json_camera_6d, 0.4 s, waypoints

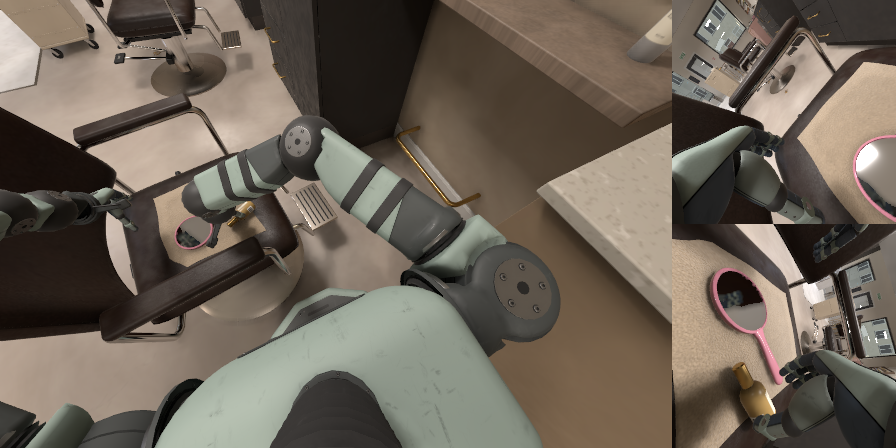R -305 -45 668, 19 16 97, -82 -52 25, 56, tips 13 5 105, 18 74 105, 3 74 105, -10 74 102. L -534 -28 582, 1 42 91, 51 78 -37, 81, tips 13 10 103, 18 -89 104, 3 -90 106, -10 -90 102. Camera 650, 0 -43 -90
{"right": {"position": [-0.305, -0.045, 0.668], "rotation": [-0.543, 0.839, -0.035, -0.818, -0.519, 0.248], "gripper": 0.056, "thumb": [0.013, 0.005, 0.105], "index": [0.018, 0.074, 0.105], "middle": [0.003, 0.074, 0.105], "ring": [-0.010, 0.074, 0.102]}, "left": {"position": [-0.534, -0.028, 0.582], "rotation": [0.858, -0.467, 0.214, 0.513, 0.776, -0.367], "gripper": 0.081, "thumb": [0.013, 0.010, 0.103], "index": [0.018, -0.089, 0.104], "middle": [0.003, -0.090, 0.106], "ring": [-0.010, -0.090, 0.102]}}

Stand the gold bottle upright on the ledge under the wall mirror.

{"right": {"position": [-0.296, -0.036, 0.710], "rotation": [-0.532, 0.845, -0.051, -0.828, -0.507, 0.241], "gripper": 0.056, "thumb": [0.013, 0.005, 0.105], "index": [0.018, 0.074, 0.105], "middle": [0.003, 0.074, 0.105], "ring": [-0.010, 0.074, 0.102]}, "left": {"position": [-0.535, -0.028, 0.582], "rotation": [0.857, -0.468, 0.217, 0.516, 0.774, -0.366], "gripper": 0.081, "thumb": [0.013, 0.011, 0.104], "index": [0.018, -0.089, 0.104], "middle": [0.003, -0.090, 0.105], "ring": [-0.010, -0.090, 0.102]}}
